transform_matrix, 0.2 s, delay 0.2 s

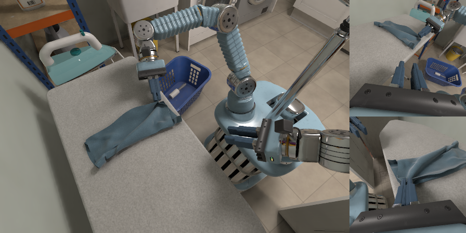R 530 -211 908, 29 82 -50, 96 -28 10, 3. L 439 52 963, 47 -74 -48, -85 -53 0, 20. Camera 679 154 1424, -26 -44 -86, -84 54 -2
right matrix: 0.055 0.956 0.289 0.530 0.504 -0.277 0.818 -0.211 0.862 0.101 -0.496 0.908; gripper: 0.003
left matrix: 0.252 -0.847 0.467 0.439 -0.404 -0.531 -0.745 0.052 0.879 -0.001 -0.476 0.963; gripper: 0.020

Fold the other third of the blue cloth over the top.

right matrix: 0.055 0.956 0.289 0.529 0.504 -0.277 0.818 -0.208 0.862 0.101 -0.497 0.907; gripper: 0.005
left matrix: 0.252 -0.847 0.467 0.439 -0.403 -0.531 -0.745 0.052 0.880 0.000 -0.476 0.963
